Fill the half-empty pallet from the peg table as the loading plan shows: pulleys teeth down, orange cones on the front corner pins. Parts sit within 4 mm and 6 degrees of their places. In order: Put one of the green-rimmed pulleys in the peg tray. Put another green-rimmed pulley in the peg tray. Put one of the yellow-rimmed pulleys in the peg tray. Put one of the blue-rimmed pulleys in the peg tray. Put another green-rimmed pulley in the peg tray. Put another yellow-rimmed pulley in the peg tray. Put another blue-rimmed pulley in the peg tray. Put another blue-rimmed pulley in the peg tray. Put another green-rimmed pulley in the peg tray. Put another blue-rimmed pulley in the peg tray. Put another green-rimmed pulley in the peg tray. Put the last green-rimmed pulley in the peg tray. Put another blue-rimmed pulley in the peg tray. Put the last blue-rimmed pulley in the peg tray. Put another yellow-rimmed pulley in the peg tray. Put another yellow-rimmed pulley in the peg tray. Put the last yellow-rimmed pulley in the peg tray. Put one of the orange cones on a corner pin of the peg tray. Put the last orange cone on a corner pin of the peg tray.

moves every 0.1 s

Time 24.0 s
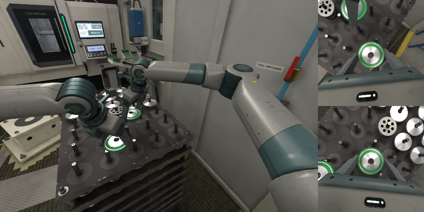C533 R468600385470594517549500587097e571540351 L464600339511594532595500467097e377537291

B505513520
B503506510
hold
hold
hold
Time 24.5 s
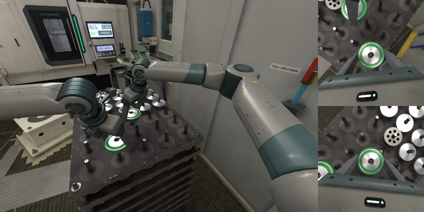C532 R468600385470594517549500587097e570540351 L464600340511594532595500467097e376537292

hold
hold
hold
hold
hold
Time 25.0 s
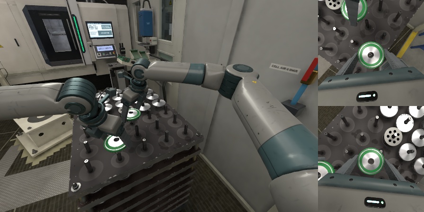C532 R467600385470594517549500587097e570540351 L464600340511594532595500467097e376538292

R497498510 L499499499
R492499522 L496500499500501500500
R487503537500501500500 L495504500
R484508544 L496507500
R487512536 L497510500
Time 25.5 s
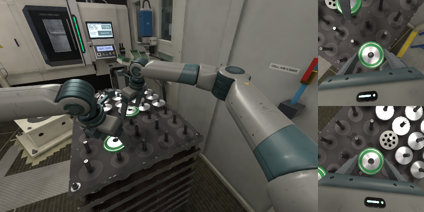C532 R464601395470594516549500587097e563542352 L462601340511594532594500467097e375539291

R492513523501501500500 L498511499
R497514509 L499514498
R500517502e495510501 L500517498
R501525499e498513501 L501525498
R501532499 L501532499
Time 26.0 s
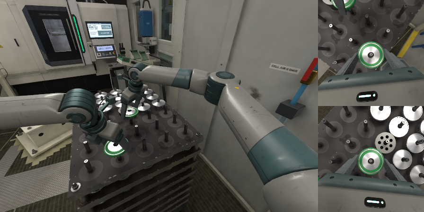C532 R462609401471594517550500587097e559547352 L462608340511594532594500467097e374543291

R501535499 L501535499
R501533499 L500533498
R501525498 L500526498
R501517497 L501518498
R501509498 L501509498
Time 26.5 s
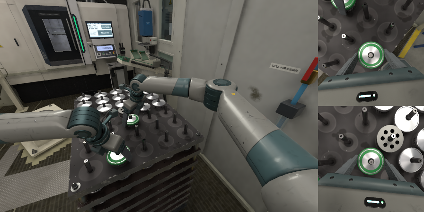C533 R462621400471594517550500587097e559553352 L462621340511594532594500467097e374552292

hold
hold
hold
hold
R501500499500500500514 L500499499500500500514
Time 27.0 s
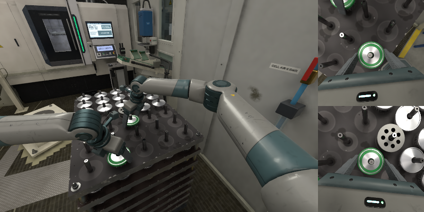C532 R462622401470594517550500587098e559554353 L462622340511594532594500467097e374553292

R501500499500500500511 L500499499500500500511
hold
hold
R500492498 L501492499
R500478498 L501479499e499486499
R500464499 L501466499e500475498
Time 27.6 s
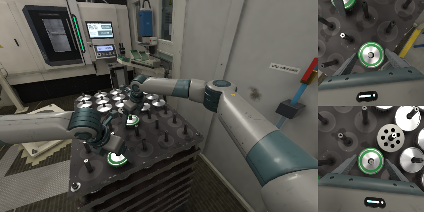C532 R462621401470594517550500587108e559553353 L462620340511594532594500467108e374552292

R501456499 L501458499e499473497
R507456497500503500500 L494458504e497476494
R518460494500507500500 L482460515500501500500e492481489
R531467491500511500500 L469468525e486487484
R542476487500512500500 L460475533e483494482
